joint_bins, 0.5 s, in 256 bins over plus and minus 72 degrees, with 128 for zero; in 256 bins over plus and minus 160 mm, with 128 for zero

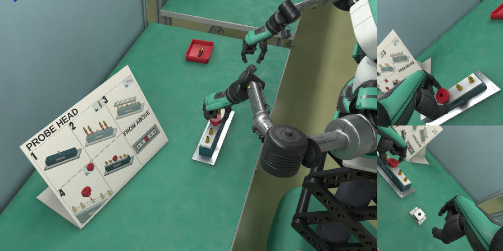R joints 102 64 -84 128 -110 70 -132, 467 -140 142, 0 0 -100, 94 34 0, 19, tips 15 23 124, 15 71 126, 6 43 74, -10 41 66, -21 39 59. L joints 120 53 -113 123 59 -69 82, 501 149 86, 0 0 -100, -100 -7 0, 24, tips 17 -20 124, 14 -72 125, 6 -45 69, -10 -41 62, -22 -41 56. Torso joints 220. Base. Camera 203 1074 1036, 28 -64 -71, -92 -40 0

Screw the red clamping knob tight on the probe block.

128 128 128 128 128 128 128 49 128 128 128 128 128 128 128 128 128 128 128 128 128 128 128 128 128 128 128 128 128 128 16 122 119 127 133 137 126 128 128 128 128 128 128 128 128 128 128 128 128 128
